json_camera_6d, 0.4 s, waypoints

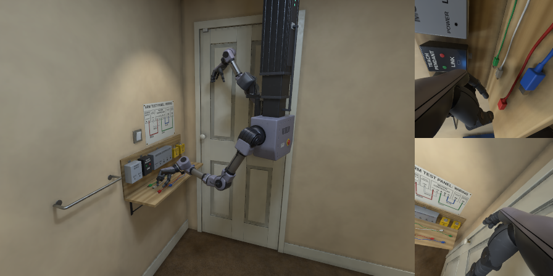R 82 -453 1726, 0 97 24, -76 -15 64, 96, tips 15 -12 123, 26 105 124, 5 106 125, -16 106 122, -40 102 103. L -317 317 1482, -31 81 -50, 95 22 -22, 15, tips 15 -25 124, 22 -67 126, 5 -43 75, -11 -40 66, -27 -38 60. Base. Camera 1532, 0 -97 -24
{"right": {"position": [0.082, -0.453, 1.726], "rotation": [-0.654, 0.182, -0.734, -0.756, -0.154, 0.636], "gripper": 0.096, "thumb": [0.015, -0.012, 0.123], "index": [0.026, 0.105, 0.124], "middle": [0.005, 0.106, 0.125], "ring": [-0.016, 0.106, 0.122], "little": [-0.040, 0.102, 0.103]}, "left": {"position": [-0.317, 0.317, 1.482], "rotation": [0.072, 0.543, 0.836, 0.949, 0.220, -0.225], "gripper": 0.015, "thumb": [0.015, -0.025, 0.124], "index": [0.022, -0.067, 0.126], "middle": [0.005, -0.043, 0.075], "ring": [-0.011, -0.040, 0.066], "little": [-0.027, -0.038, 0.060]}, "base": [0.000, 0.000, 0.000]}

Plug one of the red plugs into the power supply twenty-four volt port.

{"right": {"position": [0.082, -0.452, 1.725], "rotation": [-0.654, 0.181, -0.734, -0.756, -0.155, 0.636], "gripper": 0.096, "thumb": [0.015, -0.012, 0.123], "index": [0.026, 0.105, 0.124], "middle": [0.005, 0.106, 0.125], "ring": [-0.016, 0.106, 0.122], "little": [-0.040, 0.102, 0.103]}, "left": {"position": [-0.323, 0.352, 1.484], "rotation": [0.060, 0.539, 0.840, 0.956, 0.211, -0.204], "gripper": 0.016, "thumb": [0.014, -0.026, 0.124], "index": [0.022, -0.067, 0.125], "middle": [0.005, -0.043, 0.075], "ring": [-0.011, -0.040, 0.066], "little": [-0.027, -0.038, 0.060]}, "base": [0.000, 0.000, 0.000]}
